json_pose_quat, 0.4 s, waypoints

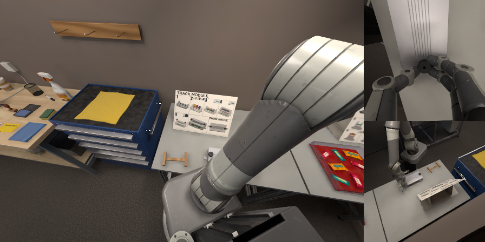R 146 -328 86, 0 0 -100, 80 -60 0, 16, tips 0 -21 175, 30 13 176, 0 18 178, -30 104 172. Base. Camera 11 130 788, 59 -21 -78, -34 -94 0
{"arm": {"position": [0.146, -0.328, 0.086], "rotation": [0.000, 0.893, 0.449, -0.001], "gripper": 0.016, "thumb": [0.000, -0.021, 0.175], "index": [0.030, 0.013, 0.176], "middle": [0.000, 0.018, 0.178], "ring": [-0.030, 0.104, 0.172]}, "base": [0.000, 0.000, 0.000]}

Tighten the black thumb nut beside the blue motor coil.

{"arm": {"position": [0.143, -0.320, 0.086], "rotation": [0.000, 0.999, 0.052, -0.001], "gripper": 0.002, "thumb": [0.000, -0.001, 0.166], "index": [0.030, 0.001, 0.171], "middle": [0.000, 0.000, 0.171], "ring": [-0.030, 0.095, 0.176]}}
